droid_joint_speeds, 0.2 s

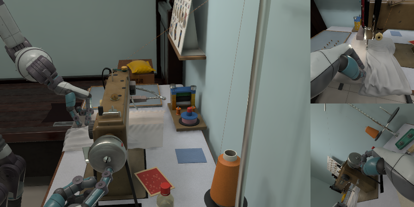R joints 20 20 36 61 103 -95 -6, 562 -466 125, -1 100 9, 100 1 2, 0, tips 44 96 117, 43 127 153, 7 50 81. L joints 10 32 -50 123 -13 -71 102, 437 12 21, 18 -46 -87, -87 -49 8, 0, tips 21 -45 153, 24 -72 156, 9 -55 93. Torso joints 557. Base. Camera 752 -983 547, -3 91 -41, 100 3 -2

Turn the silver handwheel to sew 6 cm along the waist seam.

[0.02, 0.00, 0.01, 0.34, 0.02, 0.07, 0.35, 1.00, 0.000, 0.000, 0.000, -0.011, -0.002, -0.001, 0.000, 0.000, 0.000, -0.01, 0.00, 0.00, 0.00, -0.01, 0.00, 0.00, 0.99, 0.000, 0.000, 0.000, 0.000, 0.000, 0.000, 0.000, 0.000, 0.000, 0.001, 0.000, 0.000, 0.00]
